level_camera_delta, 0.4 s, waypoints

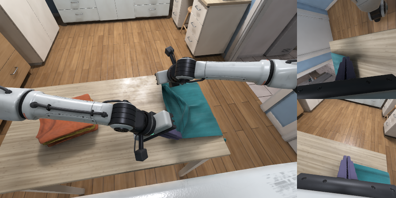R 68 496 479, -19 79 59, 96 1 29, 1. L 107 493 189, 66 75 10, -74 67 -9, 2. Base. Head -8 54. Camera 1359, 0 81 59, 100 0 0

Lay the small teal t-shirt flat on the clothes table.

R355525478506482502499 L351525480493501519502 B500500500
